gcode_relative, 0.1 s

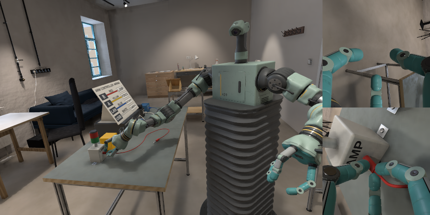R 726 -351 49, 52 -56 -65, -44 48 -76, 9, tips 0 -20 146, 9 2 143, -9 2 143. L 466 422 188, 77 -14 -62, 61 -11 79, 46, tips 0 31 147, 26 -15 146, -27 -15 146. Base. Camera 949 619 546, -51 -82 -27, -83 55 -9

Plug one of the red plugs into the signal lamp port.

T1 G91 G1 X0.0 Y0.0 Z0.0 A0.0 B0.0 C0.0 S0.5
